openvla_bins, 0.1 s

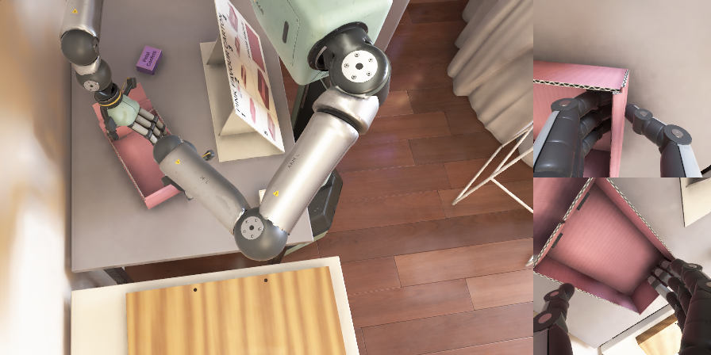R -336 -106 1278, 20 53 83, 96 7 -28, 117, tips 0 -70 145, 23 66 147, 0 65 147, -23 65 147. L -229 22 1337, -15 30 94, 53 83 -18, 5, tips 0 10 142, 23 -13 145, 0 -13 145, -23 -13 146. Base. Camera 1285, 8 -39 -92

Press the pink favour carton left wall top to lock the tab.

126 129 128 128 137 139 213 128 130 128 128 125 128 128 126 128 128 126 128 128 128 128 128 128 128 0 128 128 128 128 128 128 128 128 128 128 128 128 128 128 128
